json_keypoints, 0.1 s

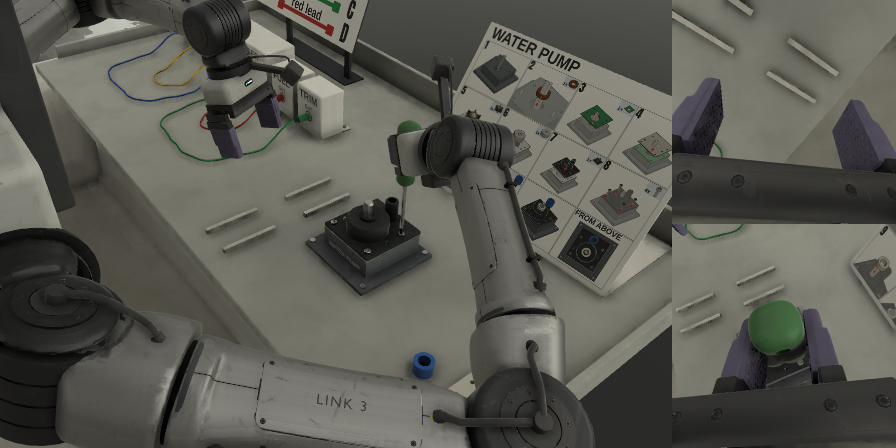R 558 -80 218, 26 83 -50, 96 -29 2, 33. L 429 143 174, 10 -23 -97, -92 -40 0, 94. Base. Camera 31 -610 687, 47 62 -64, 80 -59 1
{"right": {"points": [527.2, -179.6, 278.4, 532.8, -72.8, 217.9, 583.2, -87.8, 218.9]}, "left": {"points": [416.6, 170.6, 290.1, 376.9, 120.3, 173.9, 481.2, 165.2, 174.2]}, "base": [0.0, 0.0, 0.000]}

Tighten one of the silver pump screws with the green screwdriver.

{"right": {"points": [525.1, -178.7, 275.7, 547.5, -78.0, 213.6, 566.5, -84.2, 213.7]}, "left": {"points": [416.1, 170.5, 290.1, 376.3, 120.2, 173.8, 480.6, 165.2, 174.2]}, "base": [0.0, 0.1, 0.000]}
